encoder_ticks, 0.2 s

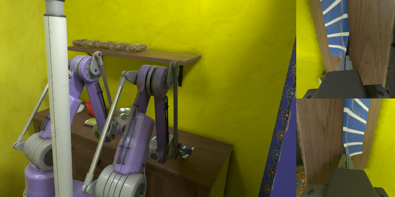R joints -7 33 163 -8 41 -79, 517 -130 828, 70 0 -71, 71 0 70, 2. L joints -7 33 163 -8 42 -80, 517 131 829, 69 0 -72, -72 0 -69, 2. Torso joints 327. Camera -427 -512 1508, 80 50 -34, 53 -85 2
1968,2424,3904,1957,2520,1146,2,1970,2419,3897,1961,2525,1142,2,327

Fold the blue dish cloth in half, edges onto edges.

1967,2424,3905,1956,2520,1148,12,1970,2421,3901,1961,2525,1141,17,327
